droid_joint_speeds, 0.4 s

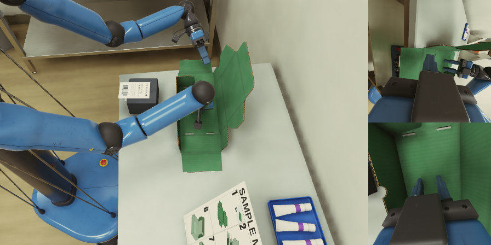R joints -20 33 71 20 -96 -66, 592 57 899, 0 37 -93, 100 -1 0, 35. L joints 24 34 60 56 -93 -13, 654 272 925, 32 -76 -57, -4 -61 79, 0. Torso joints 680. Base. Camera 482 -560 1827, 5 51 -86, 100 -9 0

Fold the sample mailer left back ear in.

[0.00, 0.00, 0.00, 0.00, 0.00, 0.00, 0.63, -0.11, 0.57, -1.09, 0.02, 0.39, -0.37, 1.00, 0.000, 0.000, 0.000, 0.000]
